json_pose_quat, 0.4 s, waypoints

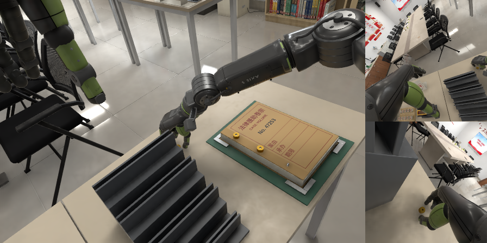R 640 -248 16, 1 0 -100, 96 30 1, 18, tips 15 24 124, 15 70 125, 6 43 74, -10 40 66, -21 39 60. L 515 29 450, 0 0 -100, -100 0 0, 96, tips 15 12 123, 21 -106 124, 4 -106 125, -13 -107 122, -28 -104 102. Camera 270 132 567, 49 -57 -66, -83 -53 -16
{"right": {"position": [0.640, -0.248, 0.016], "rotation": [0.001, 0.593, 0.805, 0.003], "gripper": 0.018, "thumb": [0.015, 0.024, 0.124], "index": [0.015, 0.070, 0.125], "middle": [0.006, 0.043, 0.074], "ring": [-0.010, 0.040, 0.066], "little": [-0.021, 0.039, 0.060]}, "left": {"position": [0.515, 0.029, 0.450], "rotation": [0.000, -0.707, 0.707, 0.001], "gripper": 0.096, "thumb": [0.015, 0.012, 0.123], "index": [0.021, -0.106, 0.124], "middle": [0.004, -0.106, 0.125], "ring": [-0.013, -0.107, 0.122], "little": [-0.028, -0.104, 0.102]}}

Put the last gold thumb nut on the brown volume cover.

{"right": {"position": [0.640, -0.247, 0.013], "rotation": [0.000, 0.598, 0.802, 0.004], "thumb": [0.016, 0.025, 0.124], "little": [-0.022, 0.039, 0.060]}}
